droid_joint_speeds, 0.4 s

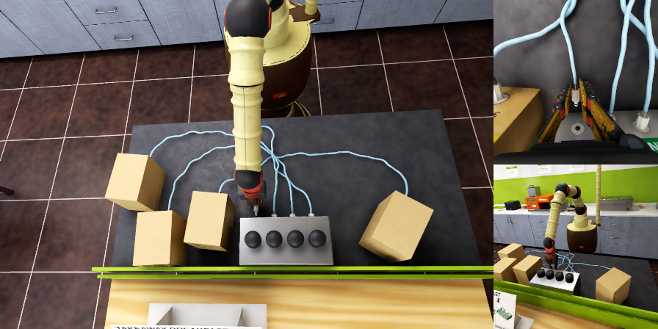R joints 19 35 34 74 1 33 -7, 645 -210 27, 5 -1 -100, 23 97 0, 17. Torso joints 259. Base. Camera 940 -188 1148, -38 -2 -93, 22 97 -11

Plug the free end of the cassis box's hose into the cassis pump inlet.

[0.00, 0.02, 0.00, -0.01, 0.00, 0.00, 0.00, 0.76, 0.000, 0.000, 0.000, 0.000]
